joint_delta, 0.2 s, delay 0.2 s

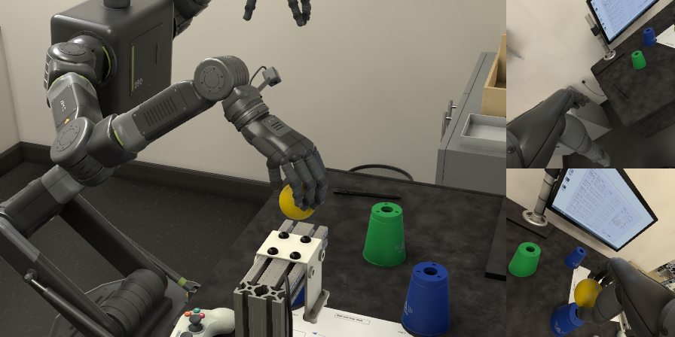R joints 81 53 -38 74 -131 79 -160, 640 -482 175, 17 -5 -98, 95 -26 18, 54, tips 15 11 124, 21 80 125, 4 81 125, -12 74 122, -27 76 109. L joints 138 10 -84 88 94 -97 79, 435 -47 329, 0 0 -100, -100 0 0, 96, tips 15 12 123, 21 -106 124, 4 -106 125, -13 -107 122, -28 -104 102. Torso joints 217. Camera 992 -1503 767, -35 82 -45, 93 38 -2

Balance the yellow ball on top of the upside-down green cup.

R507487494494492502505485t500513499i499494499m500495499r500500500l500500500 L500501500500500500500500
